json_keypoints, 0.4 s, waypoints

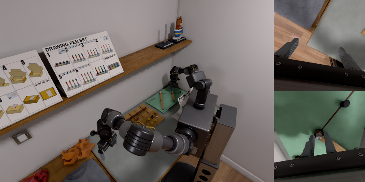R 420 -694 56, 0 0 -100, -98 20 0, 26. L 447 448 360, 0 0 -100, 0 -100 0, 110. Base. Camera 7 826 1201, 42 -69 -59, -87 -49 -4
{"right": {"points": [420.0, -693.9, 176.2, 442.2, -698.6, 56.1, 397.1, -689.5, 56.3]}, "left": {"points": [446.8, 448.0, 480.5, 446.7, 383.0, 360.5, 446.7, 513.0, 360.5]}, "base": [0.0, 0.0, 0.000]}

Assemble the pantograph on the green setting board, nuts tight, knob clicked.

{"right": {"points": [421.0, -664.4, 212.5, 443.7, -667.0, 92.5, 398.0, -662.3, 92.5]}, "left": {"points": [446.6, 448.4, 480.3, 446.7, 383.4, 360.4, 446.7, 513.4, 360.3]}, "base": [-0.1, 0.0, 0.000]}
